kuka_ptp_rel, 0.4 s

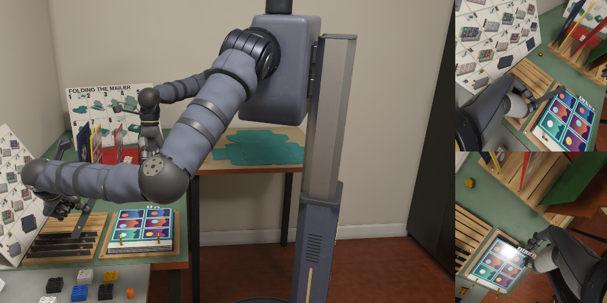R joints 61 17 -84 91 70 -79 136, 441 61 146, -32 67 -67, 30 -60 -74, 17, tips 15 31 125, 24 62 126, 6 63 125, -10 40 66, -21 39 60. L joints 16 51 -20 80 91 -68 4, 478 322 120, -38 -60 -71, -92 19 33, 0, tips 15 -40 124, 16 -54 125, 6 -44 64, -9 -41 57, -21 -41 52. Torso joints 810. Base. Camera -174 1056 631, 30 -89 -35, -94 -33 2

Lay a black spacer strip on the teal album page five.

R: PTP_REL {A1 0.02, A2 0.13, A3 0.02, A4 0.20, A5 0.02, A6 -0.05, A7 0.06}
R: GRIP(17.5)
L: PTP_REL {A1 -15.25, A2 7.42, A3 5.34, A4 8.86, A5 8.13, A6 6.11, A7 32.58}
L: SET_middle({middle_x 0.1, middle_y -1.1, middle_z 0.0})
L: SET_ring({ring_x -0.6, ring_y -2.4, ring_z -1.2})
L: SET_little({little_x -0.4, little_y -0.9, little_z -0.9})
